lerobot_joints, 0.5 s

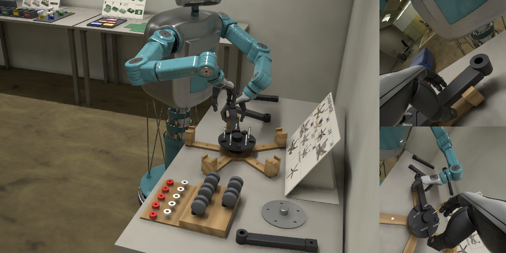R joints 79 73 -57 96 115 -81 -53, 465 -349 244, 0 0 -100, 26 96 0, 60, tips 15 9 125, 24 84 126, 6 84 126. L joints 81 -10 -87 56 109 -80 -86, 400 -128 80, 0 -1 -100, 83 56 0, 54, tips 15 -12 125, 24 -81 125, 6 -81 126. Torso joints 264. Base. Camera 1232 -1697 941, -50 73 -46, 82 57 2
{"right_j1.pos": 78.9, "right_j2.pos": 73.1, "right_j3.pos": -56.9, "right_j4.pos": 95.7, "right_j5.pos": 115.1, "right_j6.pos": -81.3, "right_j7.pos": -53.0, "right_grip.pos": 62, "right_thumb_x.pos": 15.2, "right_thumb_y.pos": 9.4, "right_thumb_z.pos": 124.6, "right_index_x.pos": 23.8, "right_index_y.pos": 84.1, "right_index_z.pos": 125.8, "right_middle_x.pos": 6.4, "right_middle_y.pos": 84.3, "right_middle_z.pos": 125.8, "left_j1.pos": 81.0, "left_j2.pos": -9.9, "left_j3.pos": -86.7, "left_j4.pos": 55.7, "left_j5.pos": 108.6, "left_j6.pos": -79.9, "left_j7.pos": -85.6, "left_grip.pos": 56, "left_thumb_x.pos": 15.4, "left_thumb_y.pos": -12.2, "left_thumb_z.pos": 124.6, "left_index_x.pos": 24.0, "left_index_y.pos": -81.2, "left_index_z.pos": 125.5, "left_middle_x.pos": 6.5, "left_middle_y.pos": -81.3, "left_middle_z.pos": 125.7, "t1.pos": 264.2, "forward.pos": 0.0, "left.pos": 0.0, "turn_left.pos": 0.0}

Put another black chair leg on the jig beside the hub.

{"right_j1.pos": 79.0, "right_j2.pos": 72.9, "right_j3.pos": -56.9, "right_j4.pos": 95.7, "right_j5.pos": 114.9, "right_j6.pos": -81.4, "right_j7.pos": -52.8, "right_grip.pos": 63, "right_thumb_x.pos": 15.5, "right_thumb_y.pos": 8.5, "right_thumb_z.pos": 124.9, "right_index_x.pos": 23.8, "right_index_y.pos": 83.4, "right_index_z.pos": 125.8, "right_middle_x.pos": 6.4, "right_middle_y.pos": 84.5, "right_middle_z.pos": 125.9, "left_j1.pos": 85.4, "left_j2.pos": -2.0, "left_j3.pos": -85.3, "left_j4.pos": 64.9, "left_j5.pos": 111.1, "left_j6.pos": -78.3, "left_j7.pos": -77.3, "left_grip.pos": 57, "left_thumb_x.pos": 15.5, "left_thumb_y.pos": -12.2, "left_thumb_z.pos": 124.6, "left_index_x.pos": 24.0, "left_index_y.pos": -81.4, "left_index_z.pos": 125.5, "left_middle_x.pos": 6.4, "left_middle_y.pos": -81.4, "left_middle_z.pos": 125.6, "t1.pos": 264.1, "forward.pos": -0.1, "left.pos": -0.1, "turn_left.pos": 0.0}
